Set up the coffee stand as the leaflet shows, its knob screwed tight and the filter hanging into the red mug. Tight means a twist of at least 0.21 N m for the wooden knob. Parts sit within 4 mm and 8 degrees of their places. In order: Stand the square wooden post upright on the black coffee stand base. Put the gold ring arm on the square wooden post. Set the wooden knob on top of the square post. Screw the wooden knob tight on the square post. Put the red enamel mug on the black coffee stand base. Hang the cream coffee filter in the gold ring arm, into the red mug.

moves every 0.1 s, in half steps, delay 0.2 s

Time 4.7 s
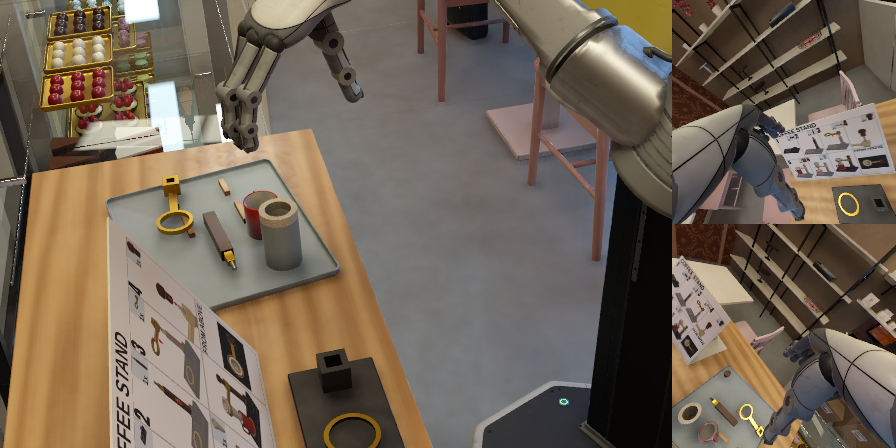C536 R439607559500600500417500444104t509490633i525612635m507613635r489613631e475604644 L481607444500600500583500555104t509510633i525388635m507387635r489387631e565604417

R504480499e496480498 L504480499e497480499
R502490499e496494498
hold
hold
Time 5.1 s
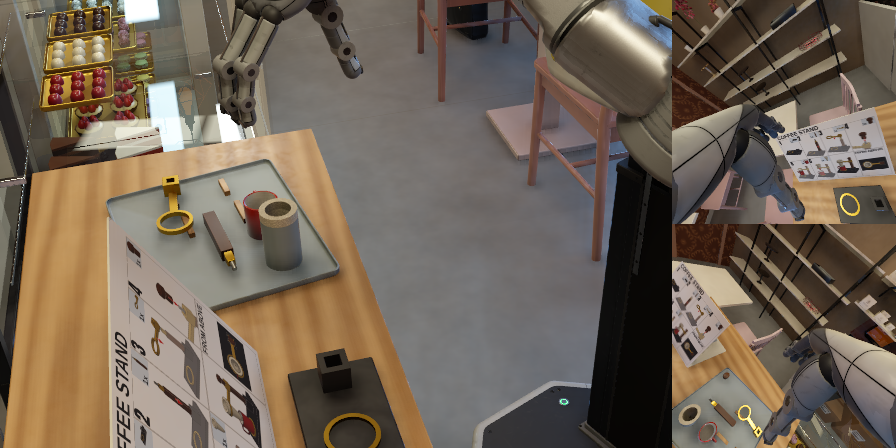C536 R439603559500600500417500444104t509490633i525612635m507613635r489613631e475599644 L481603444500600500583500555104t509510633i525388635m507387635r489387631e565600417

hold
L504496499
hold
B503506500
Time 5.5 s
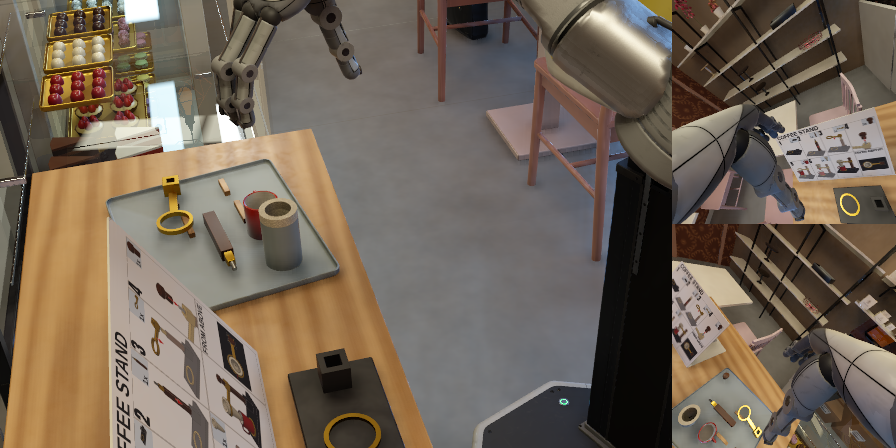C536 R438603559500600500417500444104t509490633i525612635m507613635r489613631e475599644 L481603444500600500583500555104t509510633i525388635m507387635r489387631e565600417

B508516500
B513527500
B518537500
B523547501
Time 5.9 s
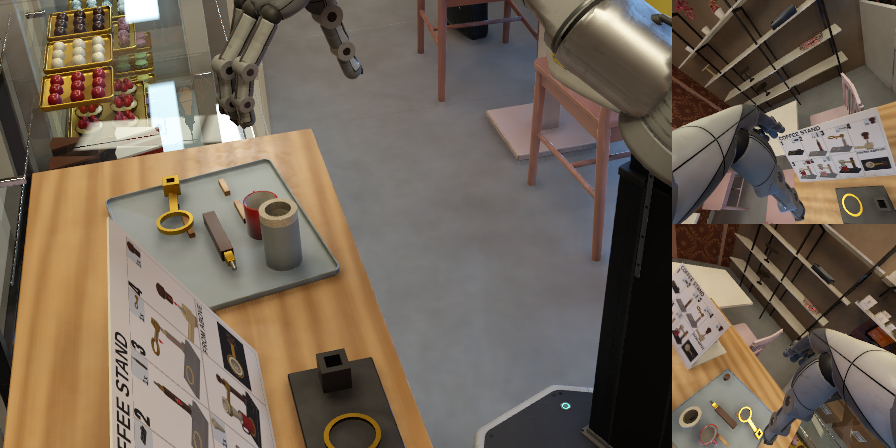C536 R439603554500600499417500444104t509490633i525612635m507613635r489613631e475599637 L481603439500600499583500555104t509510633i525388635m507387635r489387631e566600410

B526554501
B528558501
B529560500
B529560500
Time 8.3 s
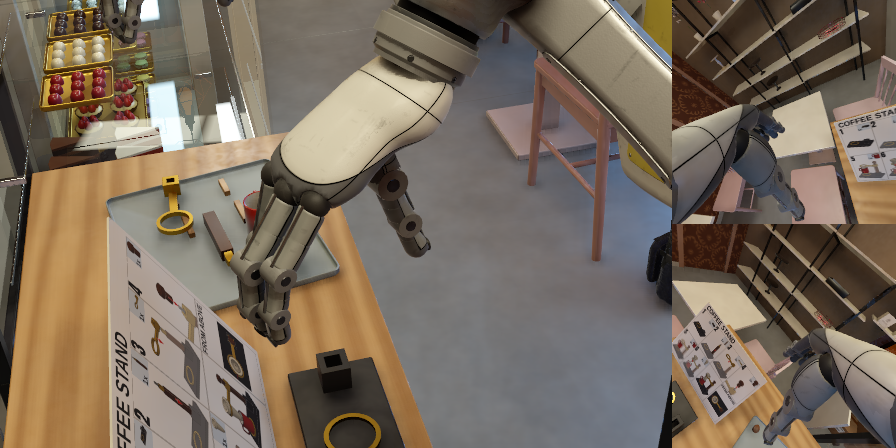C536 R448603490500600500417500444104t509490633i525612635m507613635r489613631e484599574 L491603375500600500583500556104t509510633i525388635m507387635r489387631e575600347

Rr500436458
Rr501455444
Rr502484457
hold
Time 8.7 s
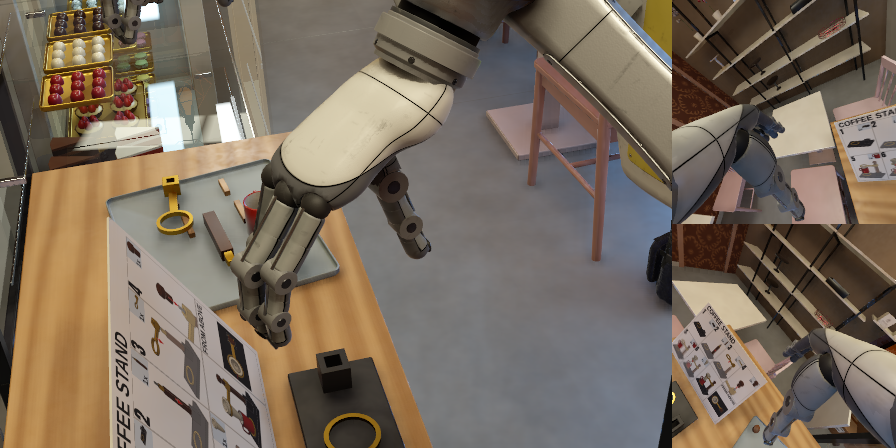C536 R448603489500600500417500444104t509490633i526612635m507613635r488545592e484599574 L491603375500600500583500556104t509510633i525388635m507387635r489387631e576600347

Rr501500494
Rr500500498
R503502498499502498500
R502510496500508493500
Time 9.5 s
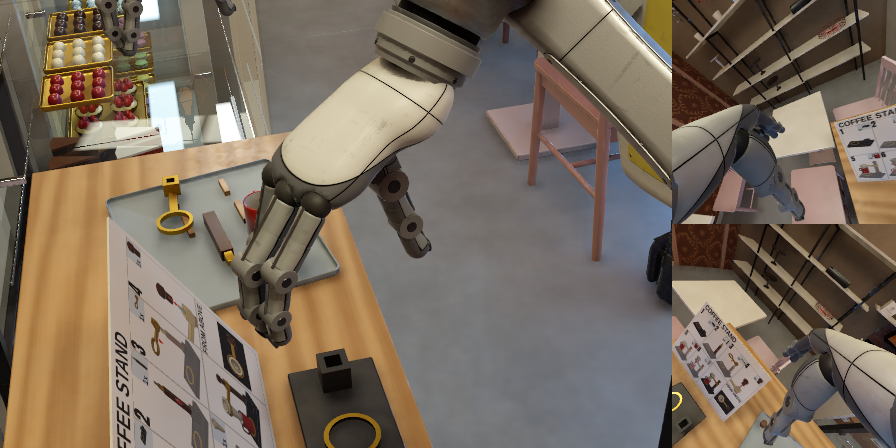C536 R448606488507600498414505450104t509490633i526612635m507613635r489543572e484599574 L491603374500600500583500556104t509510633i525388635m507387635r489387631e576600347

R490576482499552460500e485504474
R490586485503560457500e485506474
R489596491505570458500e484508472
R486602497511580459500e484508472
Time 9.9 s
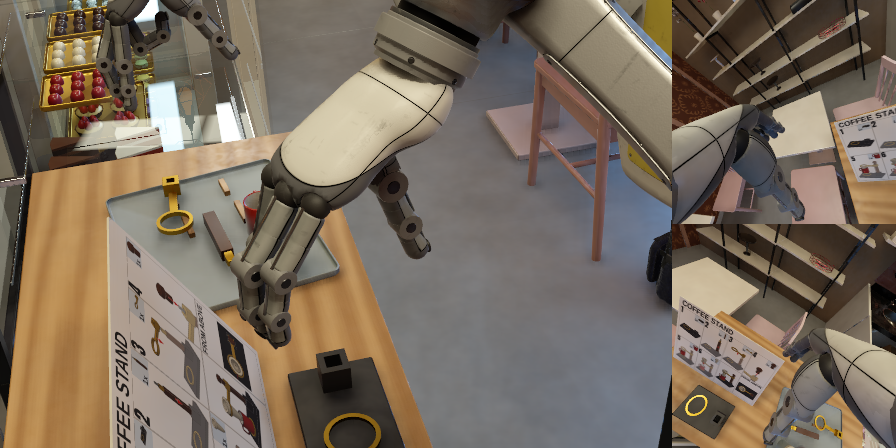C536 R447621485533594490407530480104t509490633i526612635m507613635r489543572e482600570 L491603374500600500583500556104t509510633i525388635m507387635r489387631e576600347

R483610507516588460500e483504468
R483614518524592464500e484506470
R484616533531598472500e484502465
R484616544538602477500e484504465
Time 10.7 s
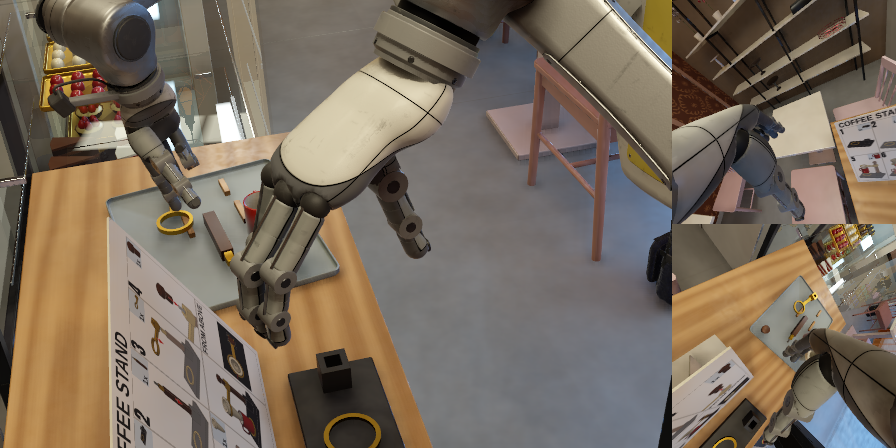C536 R439670496536586464491542590104t509490633i526612635m507613635r489543572e476601559 L491603375500600500583500556104t509510633i525388635m507387635r489387631e576600347

R493562604562590514500e490498471
R497546606562582516500e490500471
R498530605561574519500e490500471
R498518598558566521500e492500474
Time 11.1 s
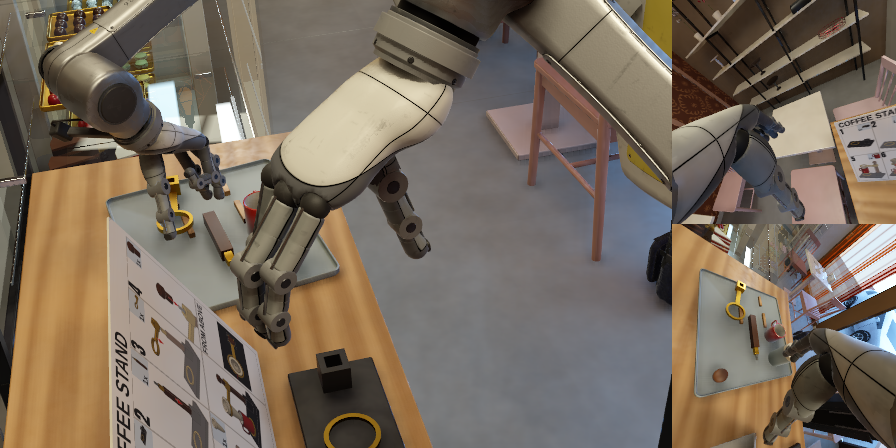C536 R436685519512599489551503586104t509490633i526612635m507613635r489543572e474600555 L491603374500600500583500556104t509510633i525388635m507387635r489387631e576600347

R500508589553556522500e493504478
R502498578548548521500e494502480
R504494563539538519500e494500480
R504490548532528515500e495500482
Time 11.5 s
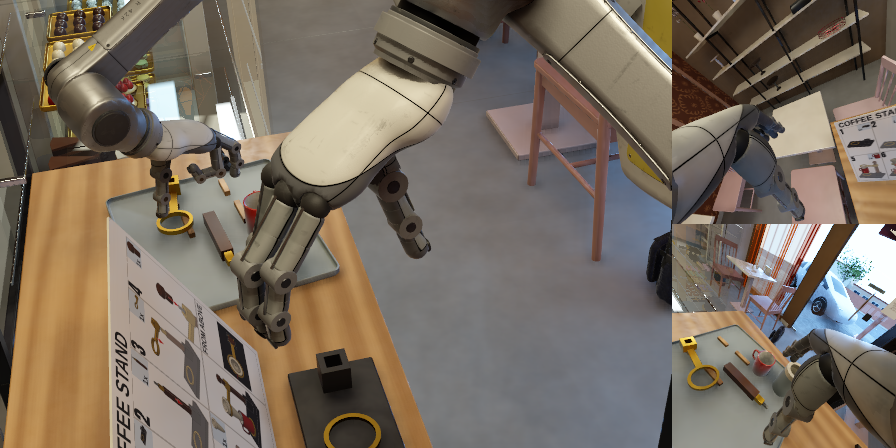C536 R434688540500597525583486553104t509490633i526612635m507613635r489543572e473599552 L491603375500600500583500556104t509510633i525388635m507387635r489387631e576600347

R504490534522520512500e495502486
R505494521514512507500
R504496509
hold
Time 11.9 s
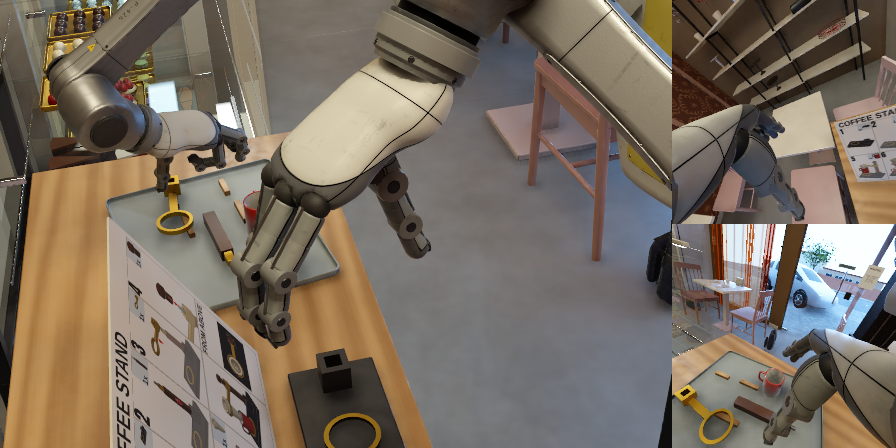C536 R434686549498591542592485537104t509490633i526612635m507613635r489543572e473599551 L491603374500600500583500556104t509510633i525388635m507387635r489387631e576600347

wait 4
R506494498
hold
hold
hold
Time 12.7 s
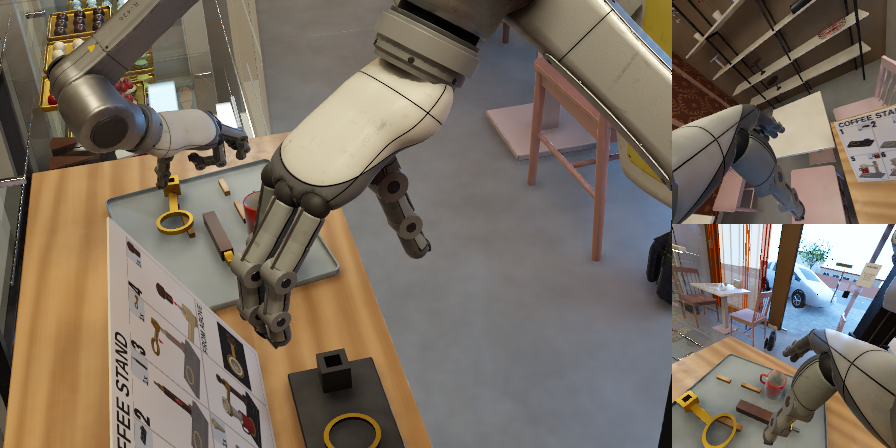C536 R435686549498591542592485536104t509490633i526612635m507613635r489543572e473599551 L491603374500600500583500556104t509510633i525388635m507387635r489387631e576600347

R504522499t501504501i500497501m500498500
R504548499t501508501i500494501m500494500
R504570499t502510500i500491500m500491500
R503578498t502510500i500490500m500489500
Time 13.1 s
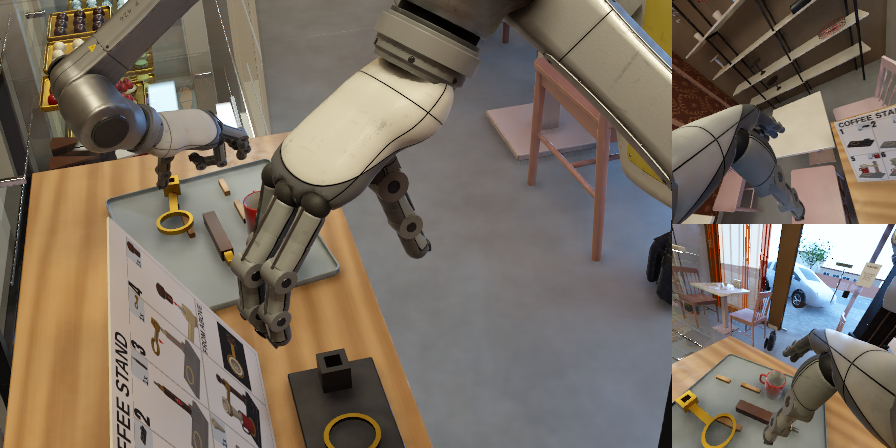C536 R435689549498591542592485536103t509492634i526611635m507612635r489543572e472602550 L491603374500600500583500556104t509510633i525388635m507387635r489387631e576600347

R504578499t502510500i500491499m500489500
R506572501t502510500i500491500m500489500
R508558502t502511500i500490500m500489500
R509544503t502511500i500489500m500489500
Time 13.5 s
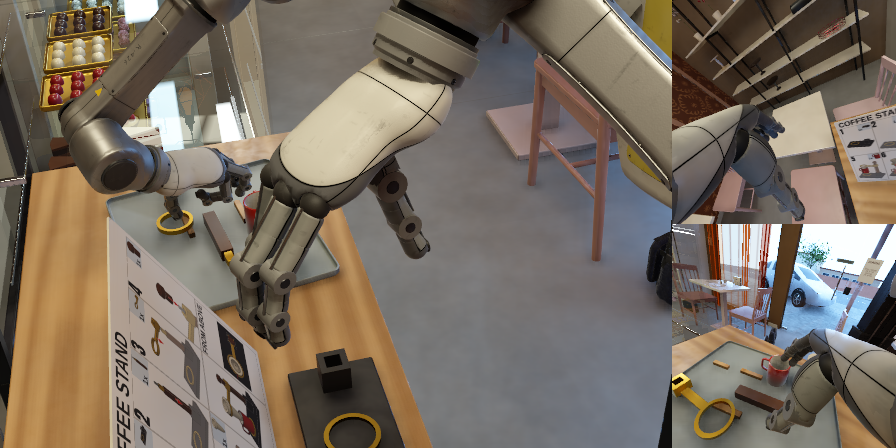C536 R435706549499590543592484536077t511505634i526598635m506598635r489543572e470613545 L491603374500600500583500556104t509510633i525388635m507387635r489387631e576600347

R508522502t502510500i500489500m500489500
Rt502509500i500489500m500489500
Rt501509500i500489500m500489500
Rt501508500i500495500m500495500
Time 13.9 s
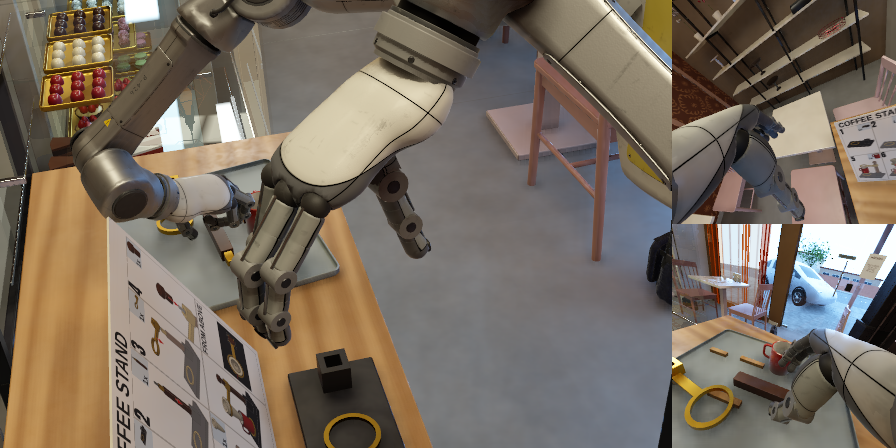C536 R436714549498591542592485536050t513518634i526584636m506584635r489543572e470617545 L491603375500600500583500556104t509510633i525388635m507387635r489387631e576600347

Rt500502500i500495500m500495500
Rt500502500
Rt500502499i500497499m500497499r500500499
R504500499t500499500i500499500m500499500
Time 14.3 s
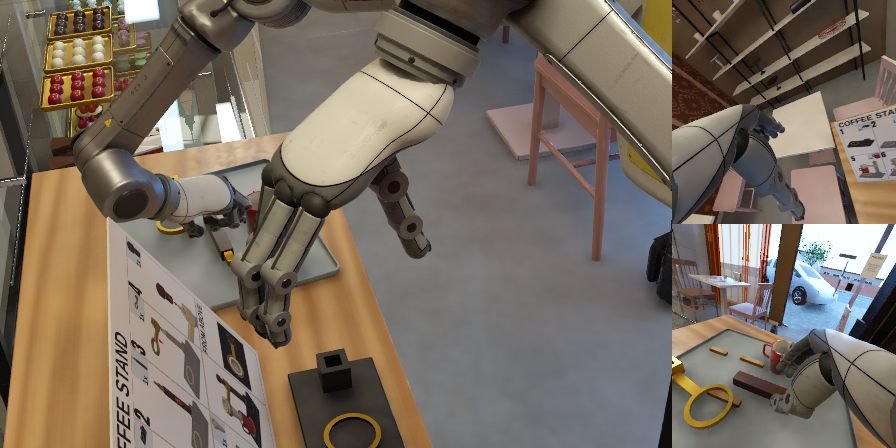C536 R436714549498591542592485537034t514525634i526576636m506576635r489543572e470617545 L491603374500600500583500556104t509510633i525388635m507387635r489387631e576600347

R508518502501502502500t500501500i500499500m500499500
R513536501t500507499i499496499m500496499r500501498
R513544501t500500501i500501500m501500500r500500501
R508538502498500501500t500500501i500501500r500500501
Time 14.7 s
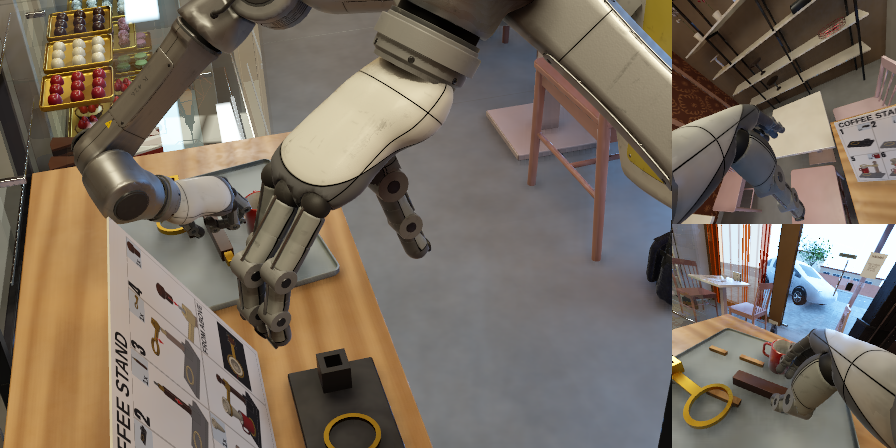C536 R437717549498590543592485536031t515526634i526574635m506574635r489543571e470620544 L491603374500600500583500556104t509510633i525388635m507387635r489387631e576600347

R506522501m500503501
R506506501
Rt500499500
R504500499
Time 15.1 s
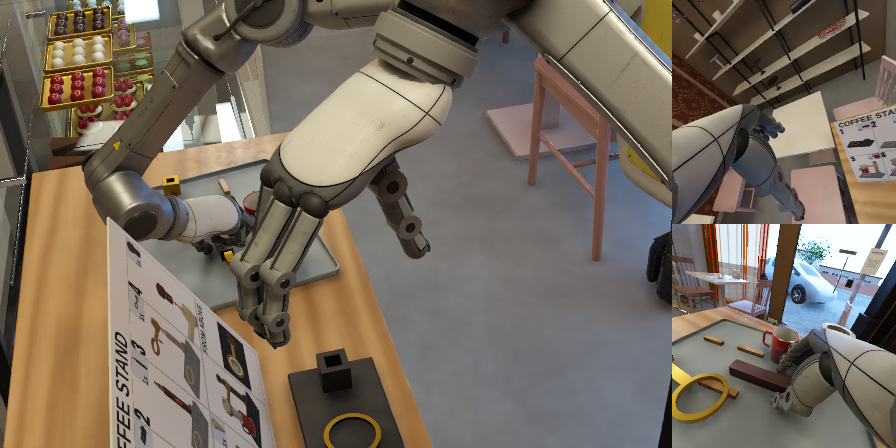C536 R437723549498591542592486535030t515528634i525574635m507574635r489543571e470624543 L491603374500600500583500556104t509510633i525388635m507387635r489387631e576600347

R504502499500500500500
R505502497
R507502496t500499500
Rt500503500i500497500m500496500
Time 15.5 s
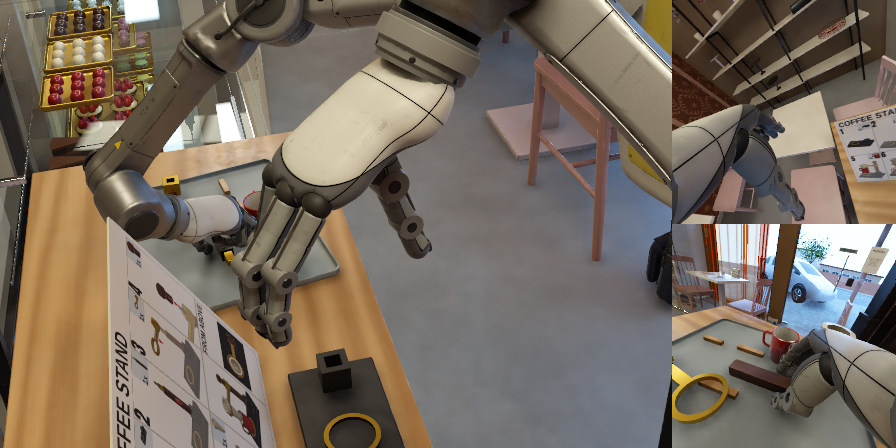C536 R438723550497591542593487535030t515528634i525574635m507574635r489543571e470624544 L491603374500600500583500556104t509510633i525388635m507387635r489387631e576600347

Rt501504500i500496500m500495500
Ri500496500m500495500
Rt501504500i500496500m500495500
Ri500496500m500495500
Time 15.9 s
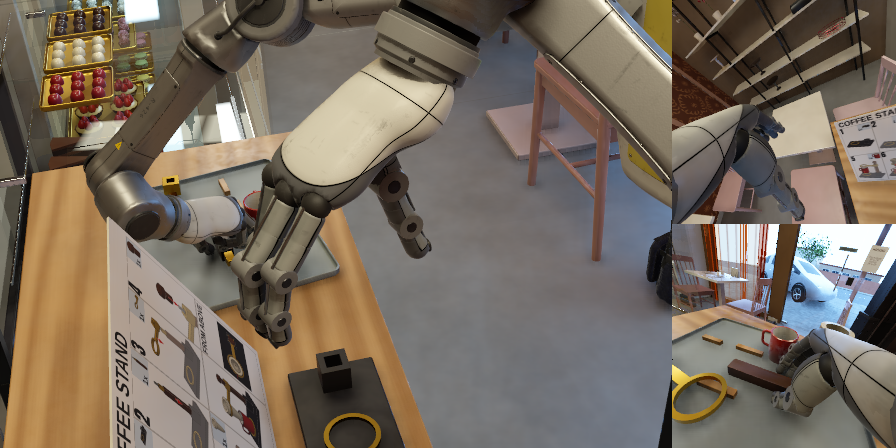C536 R438723549497591542593487535025t515530634i525571635m507571635r489543571e470624543 L491603374500600500583500556104t509510633i525388635m507387635r489387631e576600347

Rt500503500i500496500
Rt500499500i500500499m500499499
Rt501514496i499494498m500494497r500500498
Rt503526490i498488496m499488494r500500497
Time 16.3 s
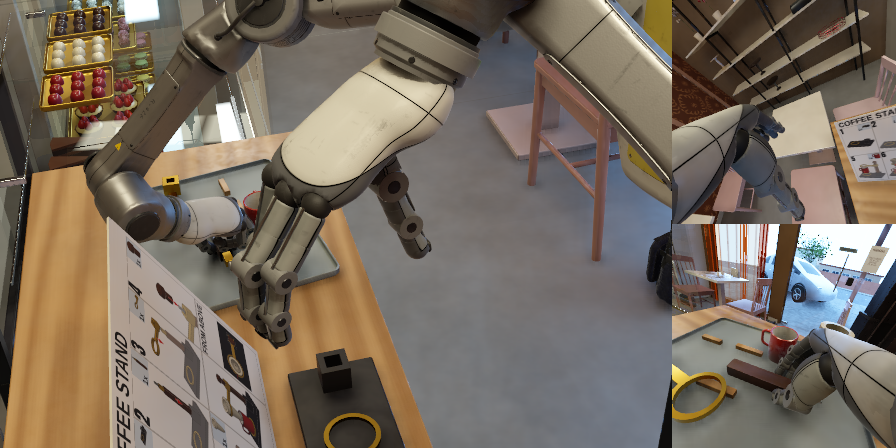C536 R438723549497591542593486535018t516533634i526567635m507566636r489543571e470624543 L491603374500600500583500556104t509510633i525388635m507387635r489387631e576600347

Rt504533486i498484495m499485493r500500497
R504488499t503531486m499484492r500500497
R504468499t503529488m500485493r500500497e498478497
R504454499t502523492i498488496m500488495r500500497
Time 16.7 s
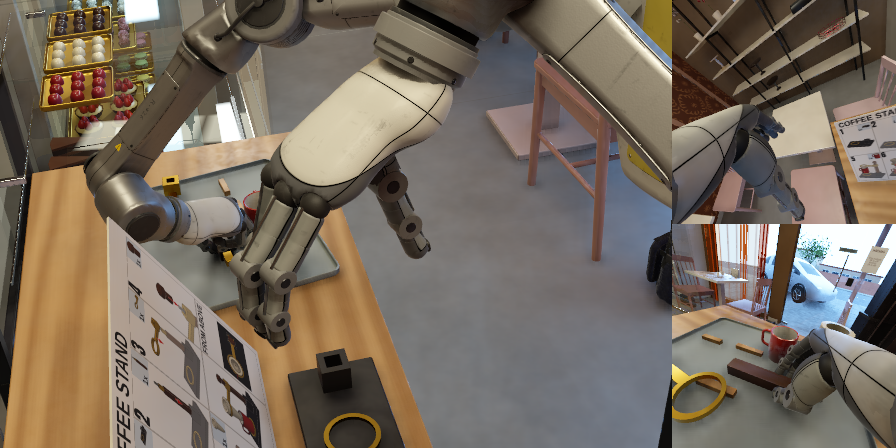C536 R438724549497591542592486535014t516536633i526566635m506565635r489543568e470624543 L491603374500600500583500556104t509510633i525388635m507387635r489387631e576600347

R504454499t501518494i498491497m500490496r500500497
R504466499t501519494i498491497r500501497
Rt501520493r500501497
Rt501520493r500501497
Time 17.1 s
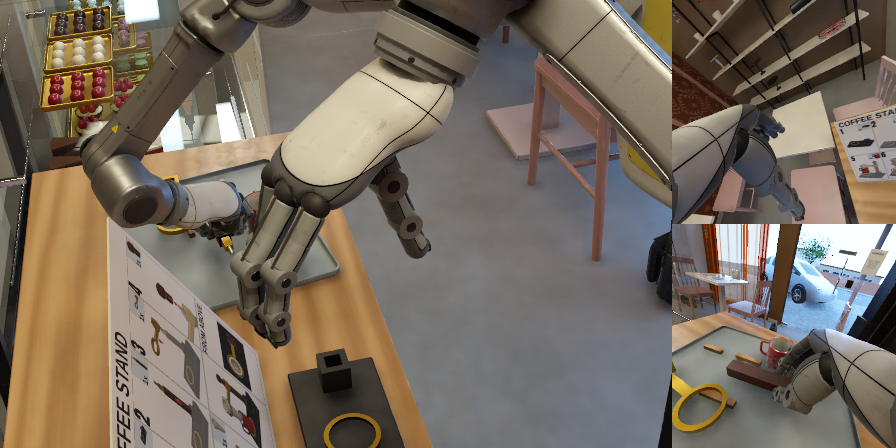C536 R438715549497591542592486536015t516535634i526566635m507565635r489544564e470616545 L491603374500600500583500556104t509510633i525388635m507387635r489387631e576600347

R503496501t501519493r500501498
Rt501519493
R508482494496500498500t501520493r500502499
R513458484491500497500t502520493
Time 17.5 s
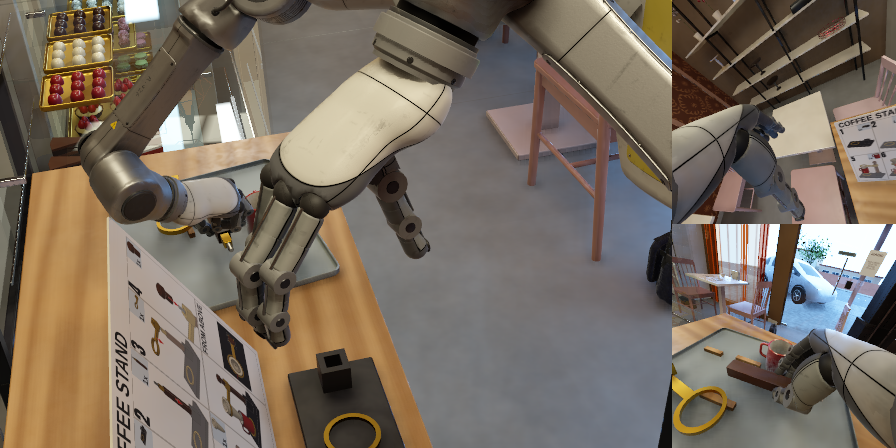C536 R438715549497591542592486536015t516535634i526566635m507566635r489545561e470616545 L491603374500600500583500556104t509510633i525388635m507387635r489387631e576600347

R520430472485502496500t502521493i498490497
R525410466479504495500t502521493
R529402461476504492500t502521493
R528400459474502491500t501520493
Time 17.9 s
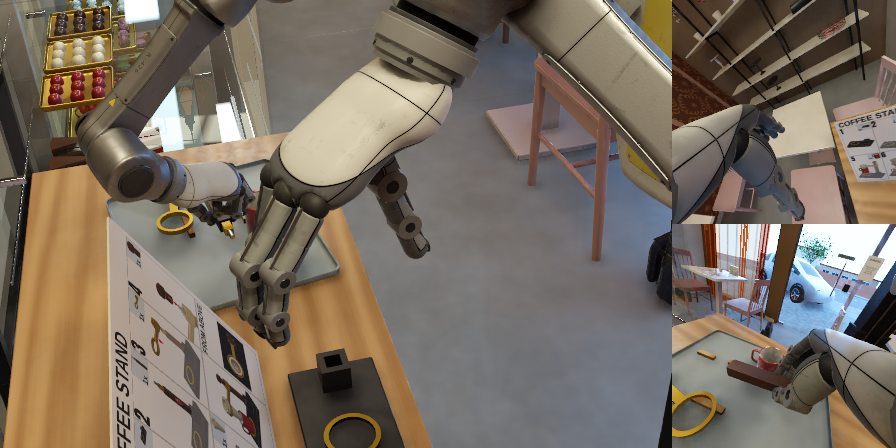C536 R441703543500595533592487536015t516535634i525566635m507566635r489547560e473606552 L491603374500600500583500556104t509510633i525388635m507387635r489387631e576600347

R529402457474502491500t501520493
R530404455472504490500t501520493e520456530
R534406450469504490500t501519493e521460527
R535410448466504489500t501519494i499491497
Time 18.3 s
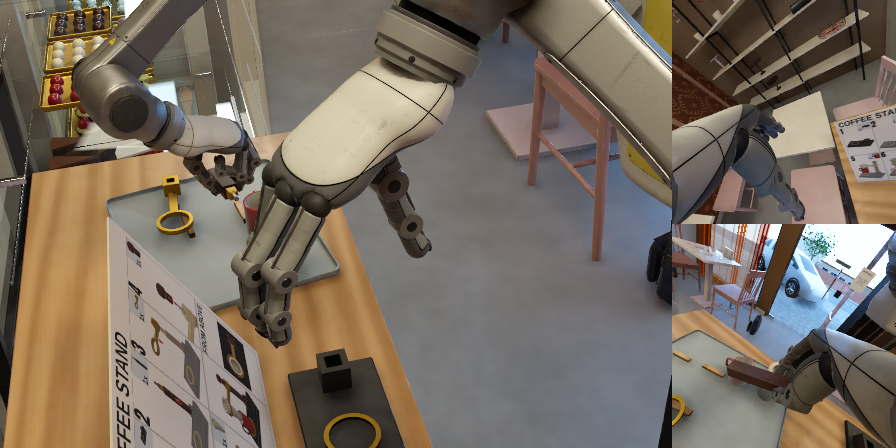C536 R447683534506599514592490537015t516535634i525566635m507565635r489547560e478595561 L491603374500600500583500556104t509510633i525388635m507387635r489387631e576600347

R537418444466504489500t501519494m499491497
R539428443465504487500t501519494
R540440442463504489500t501519494
R540450442463504489500t501518494
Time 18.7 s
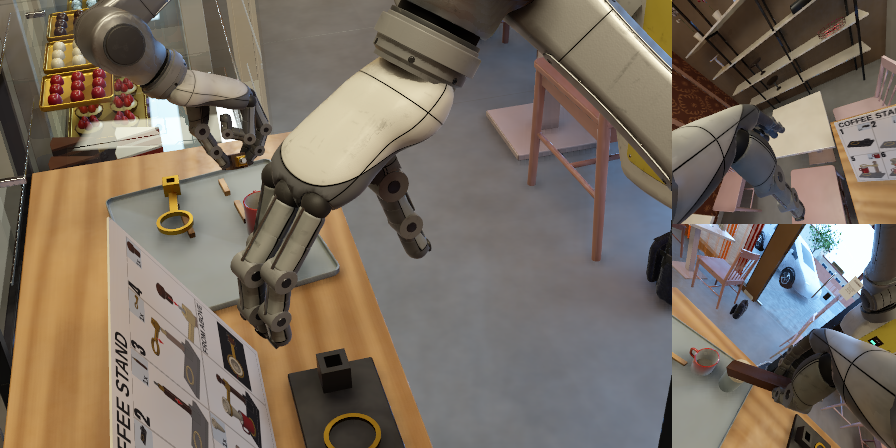C536 R453668523511599493593492537015t516535634i526566635m507566635r489547560e482590567 L491603375500600500583500556104t509510633i525388635m507387635r489387631e576600347

R539462440462504487500t501517494i499492497m499492496
R539474440462504487500t501517494
R539488440461504488500t501516495m500492497
R540498442462504490500t501518494m500492497e499512506
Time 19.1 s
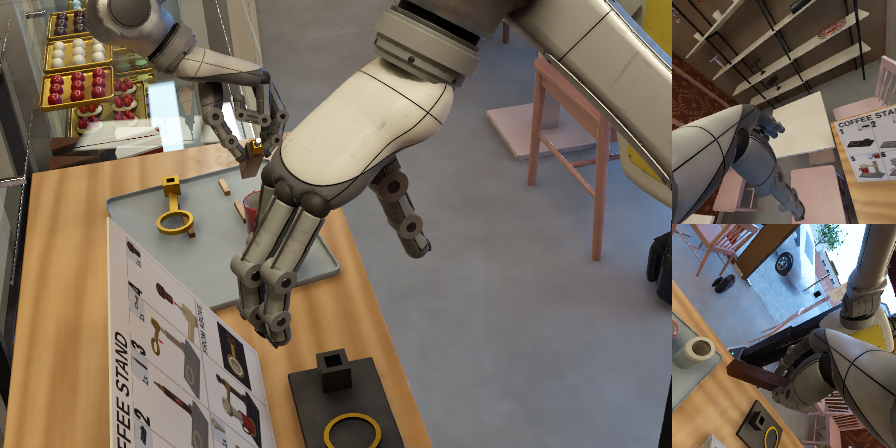C536 R462658508519591464593495536015t516535634i526566635m506565635r489547560e486589572 L491603375500600500583500556104t509510633i525388635m507387635r489387631e576600347

R540512442462504490500t501520493i498491497m500491496e497514502
R541524439461506488500t501520493e493518497
R541542439461506488500t501520493e487530492
R539560440462504490500t501520493e482542488
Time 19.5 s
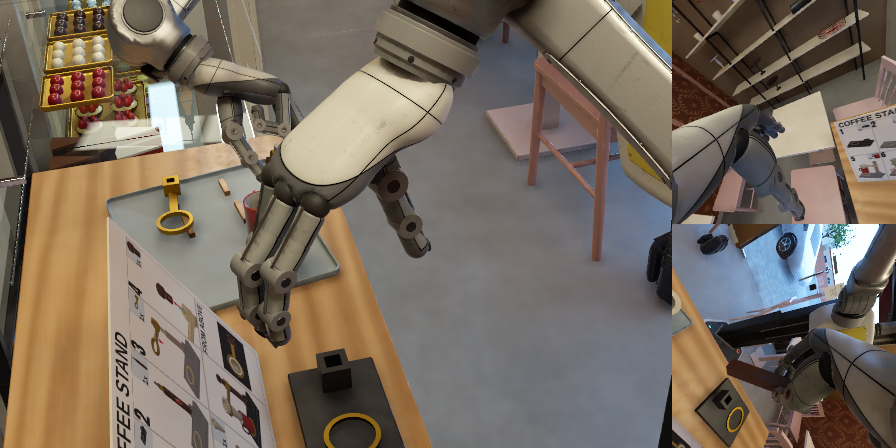C536 R469659496523579444594497535015t516535634i526566635m507565635r489547560e486590574 L491603375500600500583500556104t509510633i525388635m507387635r489387631e576600347

R539576443462504490500t501520493
R539584443463504489500t501520493
R536584449467504491500t501520493
R531580457474504493500t501520493
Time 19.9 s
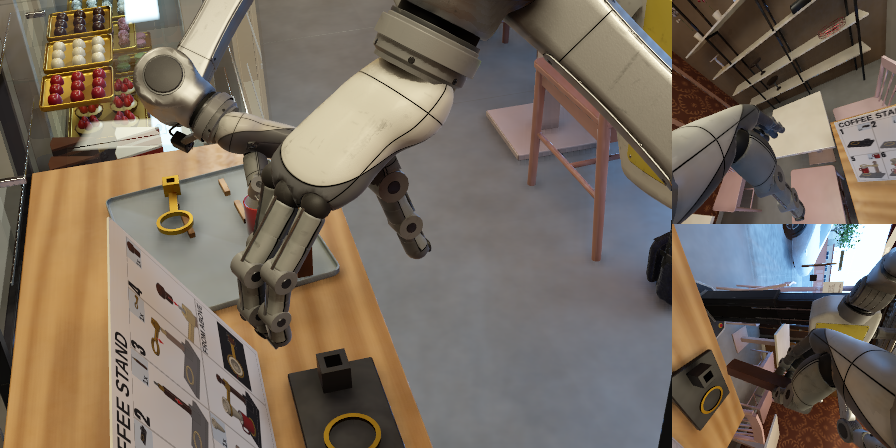C536 R477673481528557422594499533015t516535634i525566635m507565635r489547560e482601571 L491603374500600500583500556104t509510633i525388635m507387635r489387631e575600347

R523572470481504496500t501520493
R515562483t501520493
R508544494496502501500t501520493
R504520499t501520493
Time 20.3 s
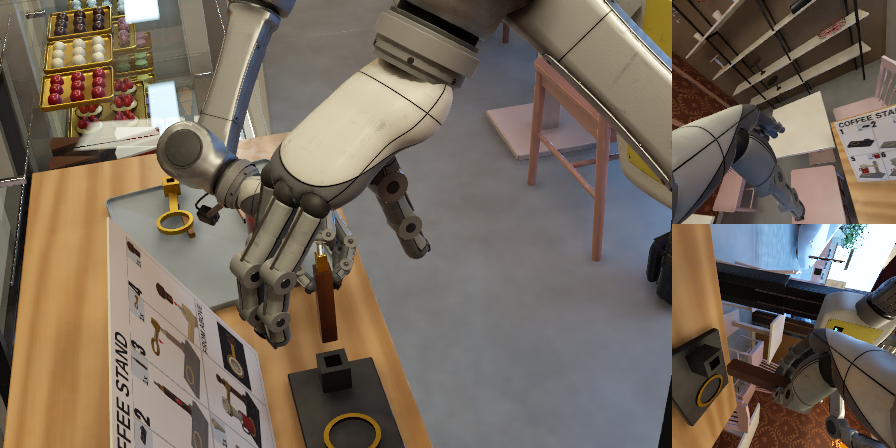C536 R482688474529544415595500532015t516535634i525566635m507565635r489547560e479613568 L491603374500600500583500556104t509510633i525388635m507387635r489387631e575600347

Rt501520493
Rt501520493
Rt501520493
R503500498t501520493
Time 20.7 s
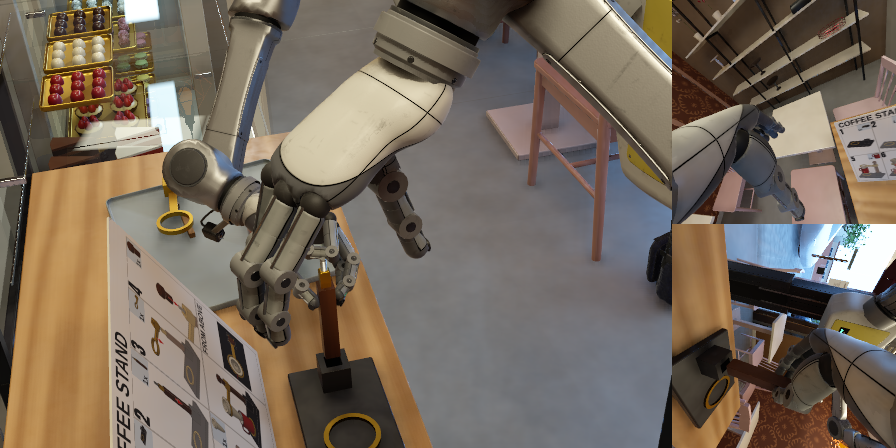C536 R482690474528543414595500531015t516535634i525566635m507565635r489547560e478615567 L491603375500600500583500556104t509510633i525388635m507387635r489387631e575600347

R503502498499498503500t501520493
R503506498t501520493
R504508499498498501500t501520493
R504512499t501520493
R504514499t501520493e492504484
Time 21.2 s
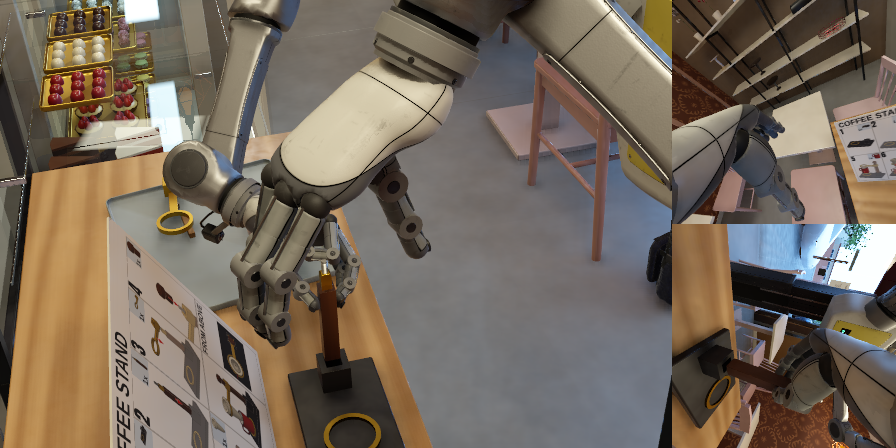C536 R482692473528543415595501532015t516535634i525566635m507565635r489547560e478616566 L491603374500600500583500556104t509510633i525388635m507387635r489387631e575600347

R504518499t501520493e492508484
R502524499t501520493
R503532501501500502500t501520493
R503534501t501520493
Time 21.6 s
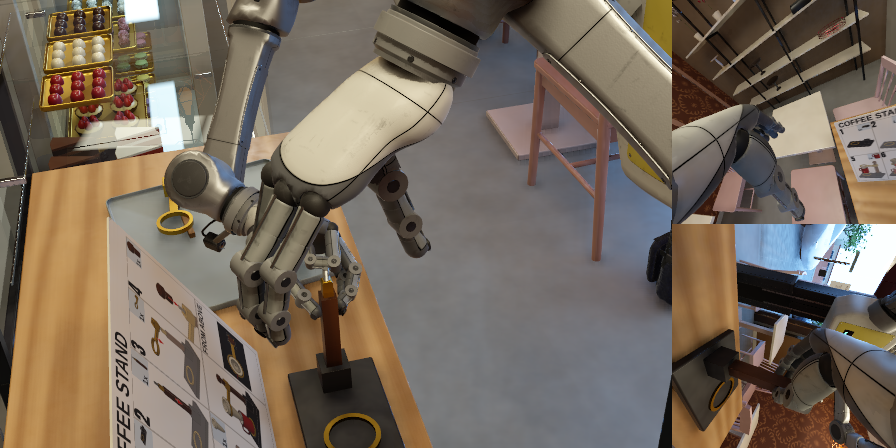C536 R482695473529543414595501532015t516535634i525566635m507565635r489547560e477616565 L491603375500600500583500556104t509510633i525388635m507387635r489387631e576600347

R503528501t501520493
R503514501t501521492
Rt501521492
Rt501521492
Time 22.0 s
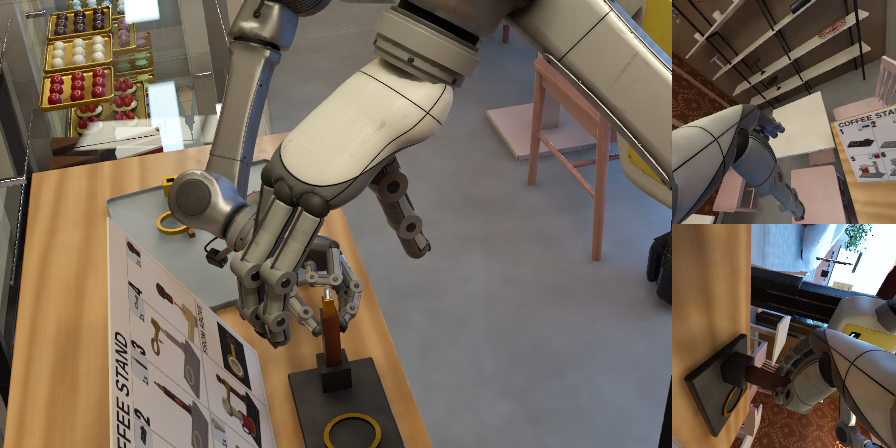C536 R482702473529543414595501533015t516535634i525566635m507565635r489547560e477621563 L491603375500600500583500556104t509510633i525388635m507387635r489387631e575600347

Rt501522492i499490497m499490496
Rt500511497i500495499m500495499
Rt500500501i499500500m501500500
R504502499t500499500i500501500m500501500
hold
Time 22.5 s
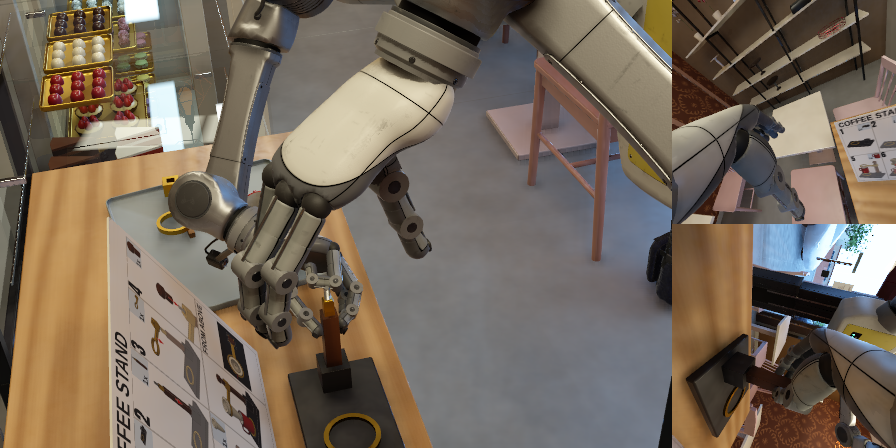C536 R482702473529543414595502533016t516534634i526567635m507566635r489547560e477621563 L491603374500600500583500556104t509510633i525388635m507387635r489387631e575600347

Rt500500499i500501500m500501500
Ri500501500m500501500
Rt499496500i500505500m500506500
Rt498491500i500509500m500510500r500498505
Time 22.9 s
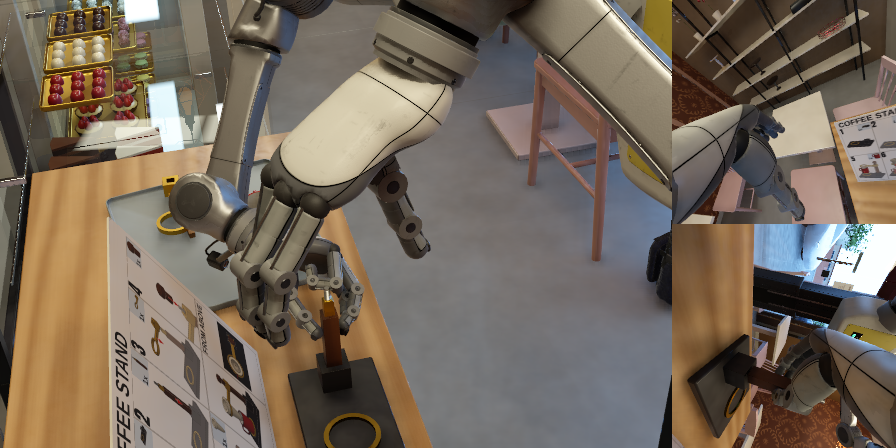C536 R482702473529543415595502532019t516532634i525568635m507567635r489547560e477621563 L491603374500600500583500556104t509510633i525388635m507387635r489387631e575600347

Rr500497507
Rt499495500r500497507
Rr500499506
hold
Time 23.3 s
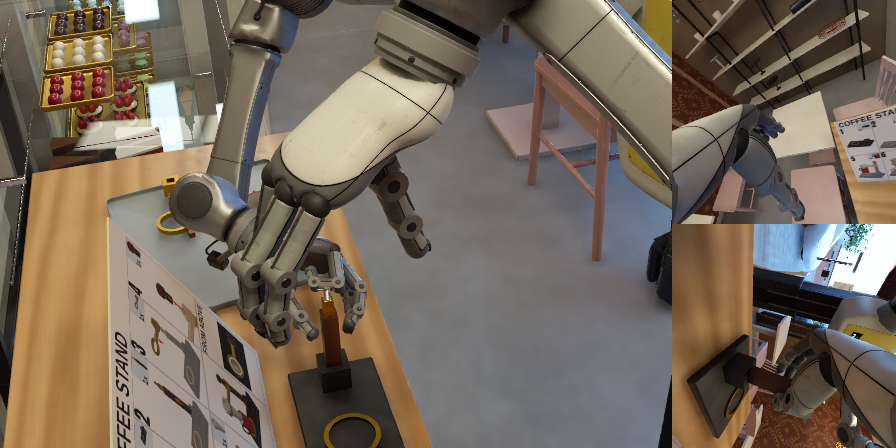C536 R482702473529543415595502532036t514524634i525577635m507577635r489544566e477621563 L491603375500600500583500556104t509510633i525388635m507387635r489387631e575600347

R500494507r500500503
R494486523
R490478536
R487474542
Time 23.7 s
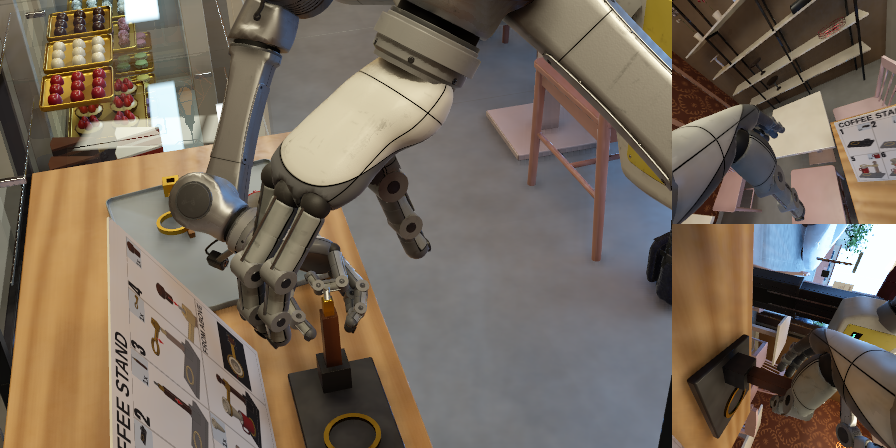C536 R482702475529543415595502532038t514524634i525577635m507577635r489543571e477620565 L491603374500600500583500556104t509510633i525388635m507387635r489387631e575600347

R489476541
R490480536
R494486523
hold
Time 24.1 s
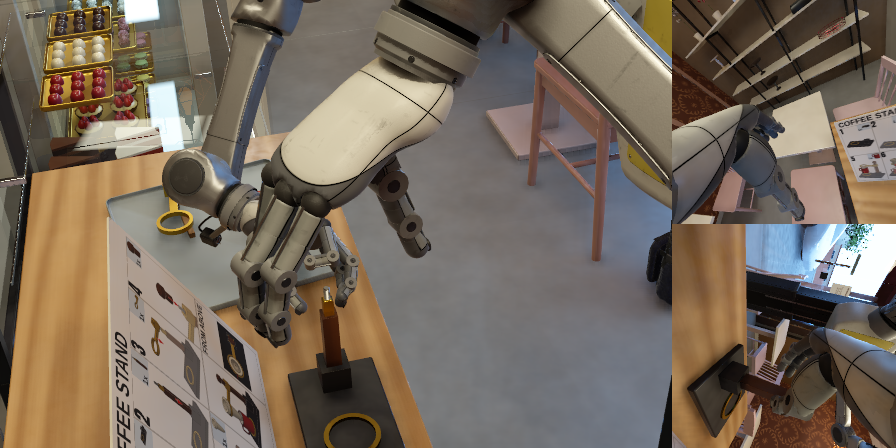C536 R479697483528543414595502532038t514524634i525577635m507577635r489543571e480616570 L491603375500600500583500556104t509510633i525388635m507387635r489387631e575600347

hold
hold
hold
R490492521502492506500t500498500i500503500m500503500
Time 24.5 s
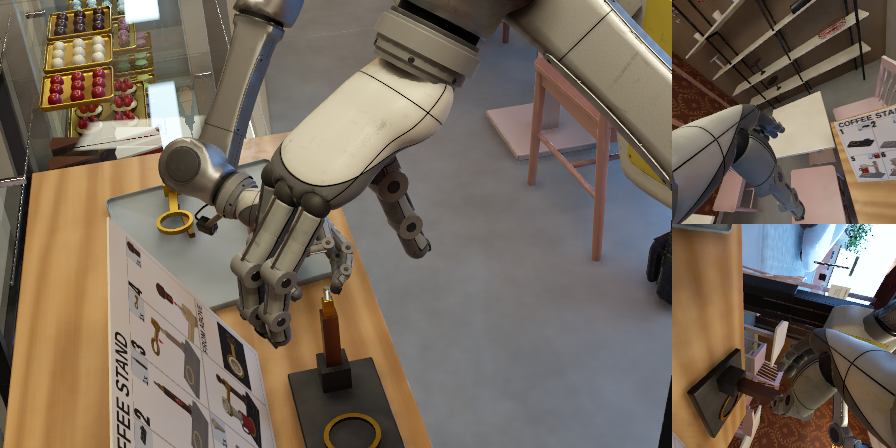C536 R478696485529543415595502532038t514524634i525577635m507577635r489543571e480616571 L491603374500600500583500556104t509510633i525388635m507387635r489387631e575600347

R474488544506486513500t499495500i500506500m500506500
R461484560508480519500t499493500i500507500m500507500e497470492
R457484568510476522500e496468491
R453482573513474523500e498472494
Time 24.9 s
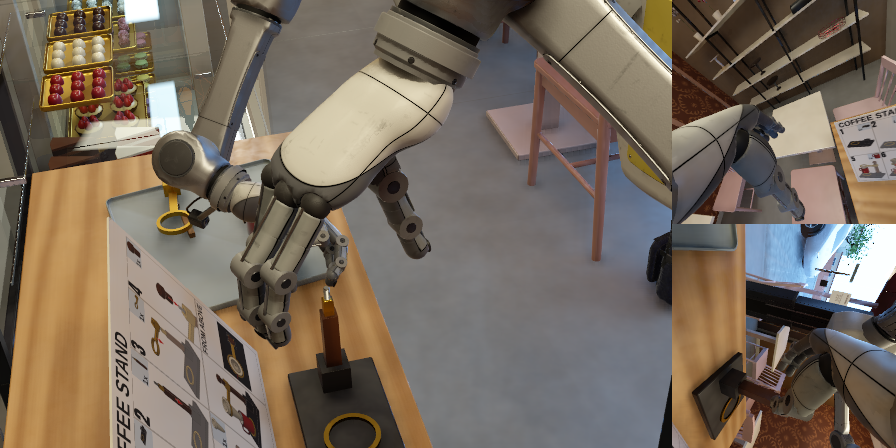C536 R474695491531547418592506539045t514521634i525581635m507581635r489543571e481612571 L491603375500600500583500556104t509510633i525388635m507387635r489387631e575600347

R452484576514474524500e501478497
R452486576514474524500
R451484577512474525500
R451486577512472525500
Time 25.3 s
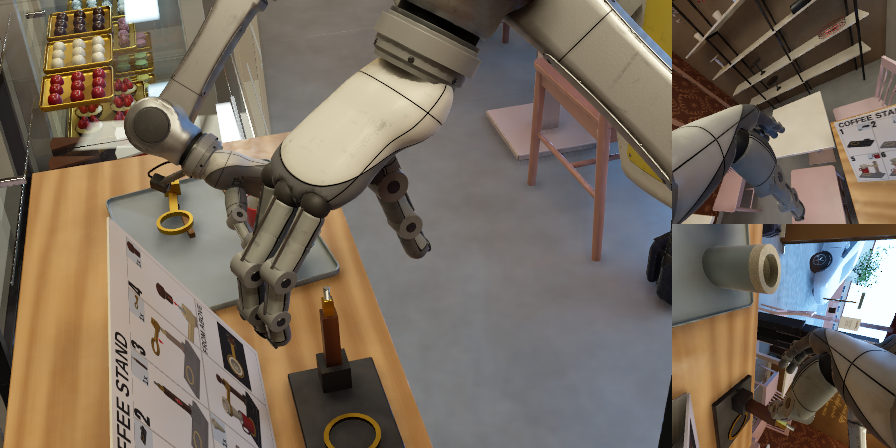C536 R464693507536559428582517555052t513517634i525585635m507585635r489543571e482606572 L491603374500600500583500556104t509510633i525388635m507387635r489387631e575600347

R452490576514472524500
R452492576514474524500
R452494576514474524500
R452496576514472524500e498484494
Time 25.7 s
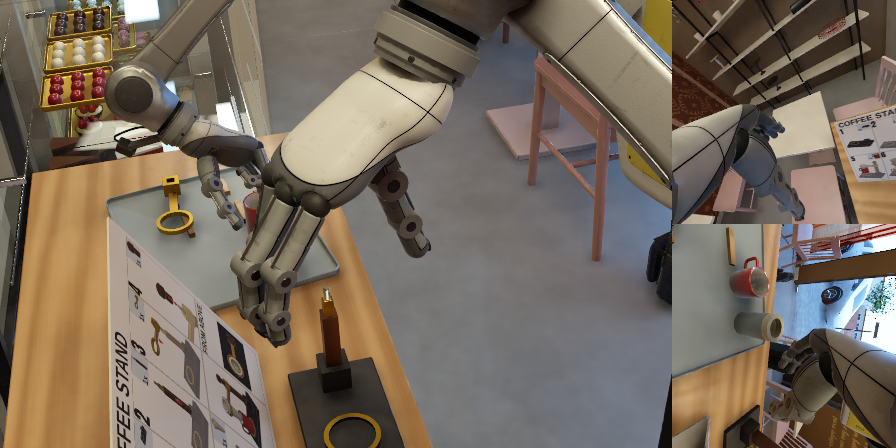C536 R454691524538571441566525571052t513517634i525585635m507585635r489543571e483603573 L491603375500600500583500556104t509510633i525388635m507387635r489387631e576600347

R454498575514472524500e498484494
R455502576512474525500e502486499
R455506576512474525500
R453506577512474525500
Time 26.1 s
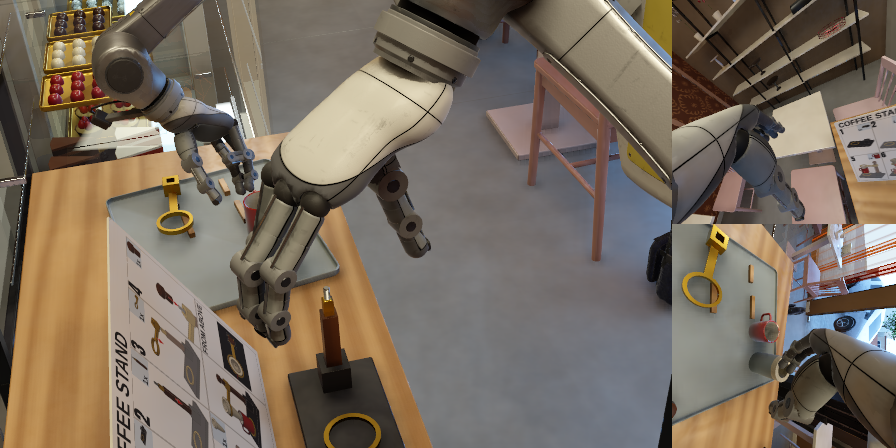C536 R444691541535582454546527584052t513517634i525585635m507585635r489543571e484599574 L491603375500600500583500556104t509510633i525388635m507387635r489387631e576600347

R455508576514474524500
R455510576515474526500
R454512575513474527500
R457516575512474525500
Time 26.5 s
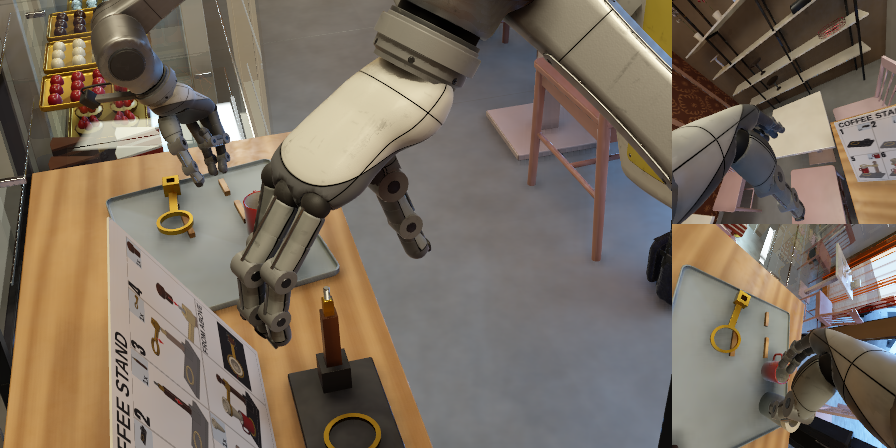C536 R433694558528590467525526593052t513517634i525585635m507585635r489543571e485598576 L491603375500600500583500556104t509510633i525388635m507387635r489387631e576600347

R457520575512474525500
R456522578513474527500
R455524576513474527500
R459530571512474525500
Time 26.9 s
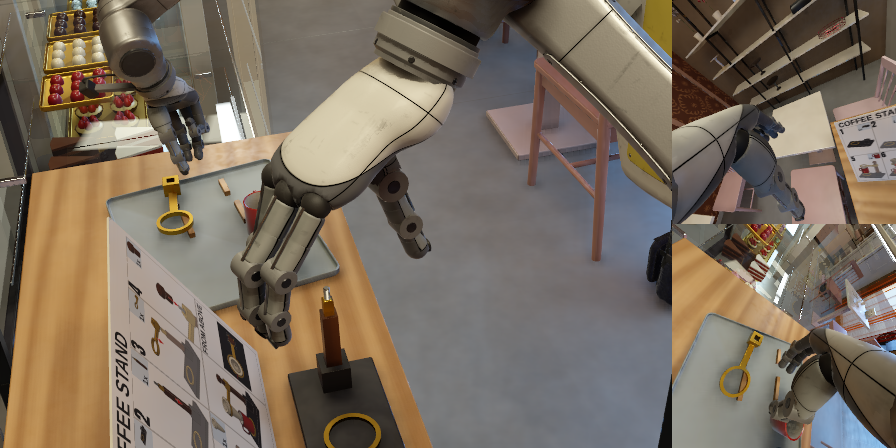C536 R424698572519596478506521597052t513517634i525585635m507585635r489543571e487599578 L491603374500600500583500556104t509510633i525388635m507387635r489387631e576600347

R463536563510478522500
R477542545508484516500
R488542525505492511500e485526486
R498528508e487516485
